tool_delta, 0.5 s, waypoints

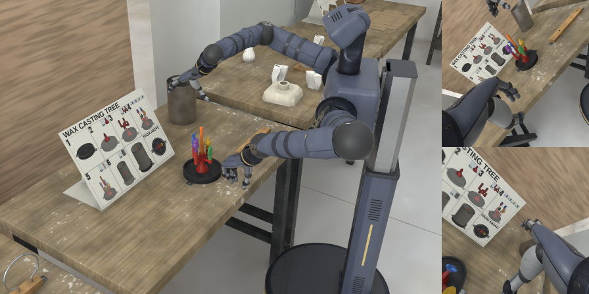R -117 834 1657, 2 100 5, -88 0 47, 96, tips 15 -36 106, 21 129 107, 4 130 108, -12 131 104, -31 125 83. L 61 925 1247, -1 100 0, 66 1 -75, 30, tips 15 -24 124, 24 -69 126, 6 -70 125, -10 -41 66, -21 -39 60. Base. Camera 1887, 0 54 84, 100 0 0

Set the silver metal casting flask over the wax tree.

R334614519508504482500t500500500i500500500m500500500r500500500l500500500 L500500500500500500501t500500500r500500500l500500500 B500500500
